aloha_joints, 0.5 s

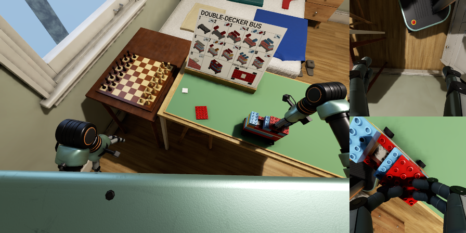R joints -2 47 100 47 -96 73, 408 -455 138, -1 -1 -100, 42 -91 0, 15, tips 0 -17 129, 12 15 130, -12 15 130. L joints -26 12 141 11 -115 -11, 257 257 152, 0 0 -100, -93 36 0, 126, tips 0 75 145, 12 -74 147, -12 -74 147. Torso joints 790. Base. Camera 114 2 772, 46 1 -89, 2 -100 0
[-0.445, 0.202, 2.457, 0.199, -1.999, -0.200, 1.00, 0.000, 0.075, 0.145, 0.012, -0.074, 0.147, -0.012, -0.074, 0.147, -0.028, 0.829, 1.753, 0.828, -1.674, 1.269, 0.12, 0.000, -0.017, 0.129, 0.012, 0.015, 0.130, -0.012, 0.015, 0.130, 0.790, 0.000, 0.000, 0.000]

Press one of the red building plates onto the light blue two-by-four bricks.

[-0.435, 0.179, 2.455, 0.175, -2.013, -0.220, 1.00, 0.000, 0.075, 0.145, 0.012, -0.074, 0.147, -0.012, -0.074, 0.147, -0.026, 0.779, 1.695, 0.778, -1.646, 1.224, 0.00, 0.000, -0.012, 0.127, 0.012, 0.013, 0.129, -0.012, 0.013, 0.129, 0.789, 0.000, 0.000, 0.000]
